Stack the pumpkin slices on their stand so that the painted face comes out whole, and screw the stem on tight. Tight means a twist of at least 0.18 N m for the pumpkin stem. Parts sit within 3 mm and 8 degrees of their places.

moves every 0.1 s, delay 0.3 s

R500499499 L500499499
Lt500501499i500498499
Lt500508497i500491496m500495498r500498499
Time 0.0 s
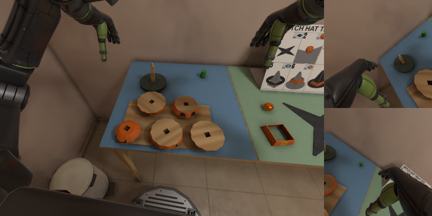C552 R570553343500600500516500599096t515488623i521606624m504606625r487607622l472604602e611551278 L453561366500600500484500401096t515512623i521394624m504394625r487393622l472396602e399560310

Lt499515492i500484491m500490494r500492495l499495497
Lt501520487i500478485m500481487r500485490l499489492
Lt501517486m500481486r500483488l498482484
Lt499510491i500490490m500487490l499487487
Lt499506494i500495494m500493494r500492494
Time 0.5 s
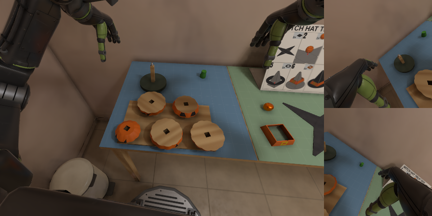C552 R570553343500600500516500599096t515488623i521606624m504606625r487607622l472604602e611551278 L453561366500600500484500401096t515523618i521385620m504387621r487388619l471393601e399560310

Lr500494495l499496495
Lm500499499l499497496
L503500497
L508503493500499499500t500499501i500501501m500501501r500501500l499497497e496496498
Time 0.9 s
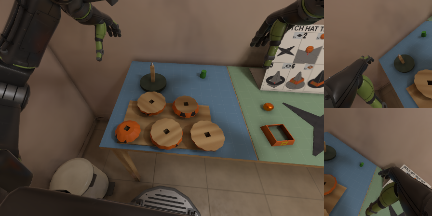C552 R570553343500600500516500599096t515488623i521606624m504606625r487607622l472604602e611551278 L453561366500600500483500401096t515536607i521371607m504370608r487372607l471379589e399560310

L517508487501497498500t500498501r500501501e498497499
L527512481501496497500t500495504i500503502m500502501r500501501l500498498e504502502
L535516477501496496500t500498502i500501501r500501501e508503505
L539519474501495496500t500495504i500503502m500502501r500502502l501501502e509499506
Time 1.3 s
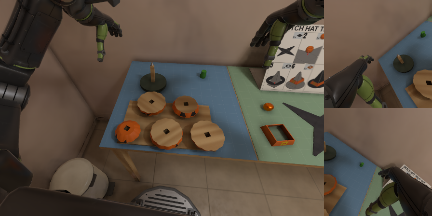C552 R570553343500600500516500599096t515488623i521606624m504606625r487607622l472604602e611550278 L456563364501600500485500401096t515536607i521371607m504370609r487370605l470377586e398559309

L541522472500494496500t500499500i500501500e514501509
L542522471500494495500t500494503i500504502m500502501l500501501e518499511
L542522470500495495500t500501500i500499500m500499500r500501501e520496512
L541519470501495496500t500494504i500503502m500501501r500502501l500501501e522488513
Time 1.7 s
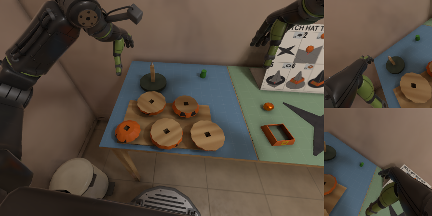C552 R570553343500600500516500599096t515488623i521606624m504606625r487607622l472604602e611550278 L473572352507600502493503400096t515531610i521374609m504372610r487372607l470377586e402560312

L541518471501494496500t500503498i500498499m500500501e526482514
L542519472501494495500t500495503i500503502m500503502r500502502l501501502e532480515
L543520472500495495500t500503499i500500501m500502502r500501501e539480515
L544520471500495496500t500497502i500501501m500501500r500501502l501502502e545479514
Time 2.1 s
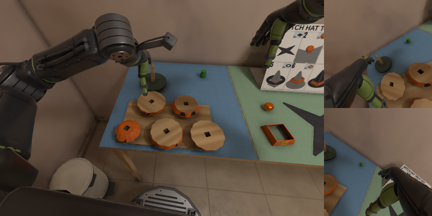C552 R570553343500600500516500599096t515488623i521606624m504606625r487607622l472604602e611550278 L489580341512599504500504400096t515528612i521375610m504373610r487373608l470378587e412556318

L544517472501494495500t500490506i500505503m500504502r500501501e550476511
L543518473501494495500t500500501i500501500m500501500r500502501l500500501e553483507
L542519472500494496500t500495503i500504502m500502501e557495503
L542519469500495496500t500505497i500498499m500499500r500502501e559498499
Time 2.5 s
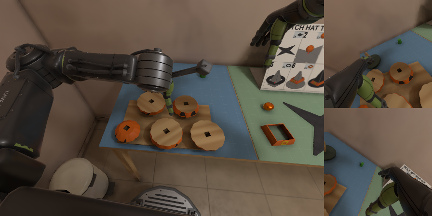C552 R570553343500600500516500599096t515488623i521606624m504606625r487607622l472604602e611551278 L508589329518598506509504400096t515528613i521376611m504375612r487375610l471381590e431547323

L540518469501495495500t500495502i500503502m500502501e556499495
L537517472501495495500t500505497i500500501m500501502e551510492
L529514479500496497500t500495503i500502501m500502501e538524493
L519507487500498498500t500505498i500497499m500498500e523521494
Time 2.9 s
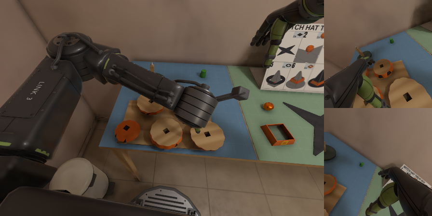C552 R570553343500600500516500599096t515488623i521606624m504606625r487607622l472604602e611551278 L527598316523597509518504402096t515524616i521378613m504376613r488377611l471381590e456544323

Re500502501 L509504494500499498500t500504498i500499500m500500501e512512496
L503500498
hold
L499499499
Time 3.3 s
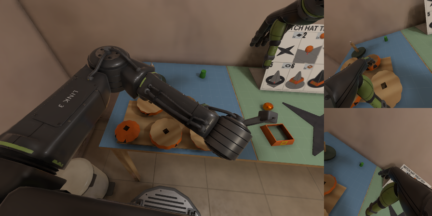C552 R569553343500600500516500599096t515488623i521606624m504606625r487607622l472604602e610550278 L538602309527596510523504403096t515524616i521378613m504377614r488378611l471381590e468551320

hold
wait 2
L498498499
hold
L498498499
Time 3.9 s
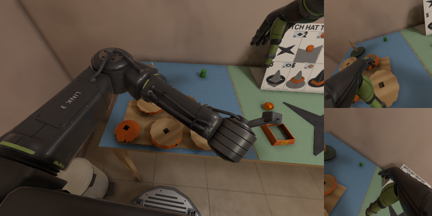C552 R569552343500600500516500599096t515488623i521606624m504606625r487607622l472604602e610550278 L539602309528596510523504403096t515528614i521378614m504378615r488378611l471381590e468551320

hold
hold
L499505499
L500511500
L500518500e501522498
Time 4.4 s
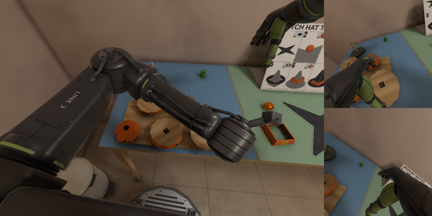C552 R569552343500600500516500599096t515488623i521606624m504606625r487607622l472604602e610550278 L538602309528596510523504403096t515528614i521378614m504378615r488378611l471381590e468551320

L500522500500499500500e499534497
L499520499e499531496
L499514499t500496503i500504504m500505504r500504503l501502503e499521497
L499507499t500495503i500504503e499514497
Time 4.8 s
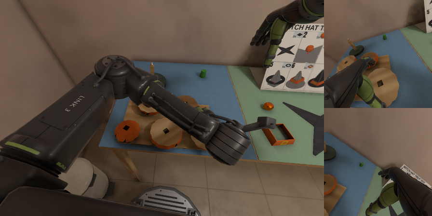C552 R569553343500600500516500599096t515488623i521606624m504606625r487607622l472604602e611550278 L539610309527596510523504403096t515528614i521378614m504378615r488378611l471381590e468560319

L499502498i500506504m500506504r500504503l501504504e499510498
Li500507504m500506503r500504503l500505505e500505499
L499500499m500506504r500504503l500505504
Lt500501500i500505503m500505503r500504503l500505504
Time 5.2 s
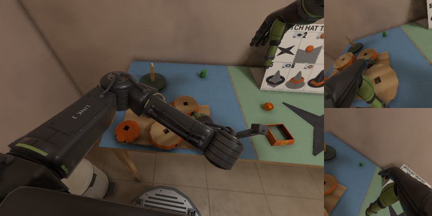C552 R569553343500600500516500599096t515488623i521606624m504606625r487607622l472604602e611550278 L539614309527596511524504403096t515524616i521382617m504383619r488381614l472384594e467567318

Lt500503498i500505503m500505503r500504503l500504503
Li501500500m500506503r500505503l500505503
Li500499499m500505502r500505503l500504503
Lm500505501r500505503l500504503
